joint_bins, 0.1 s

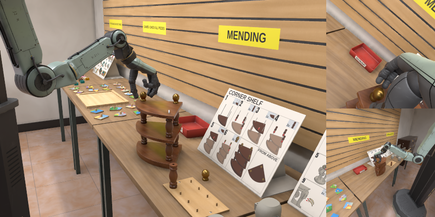R joints 33 7 107 -11 -78 17, 520 -306 251, 1 0 -100, 63 -78 0, 45, tips 19 24 148, 31 88 150, 8 88 150, -13 48 79. Torso joints 821. Base. Camera -750 -599 576, 95 16 -29, 16 -99 0

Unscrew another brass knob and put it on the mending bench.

122 132 123 112 119 156 99 128 128 128 128 128 128 128 128 128 128 128 128 128 128 128 128
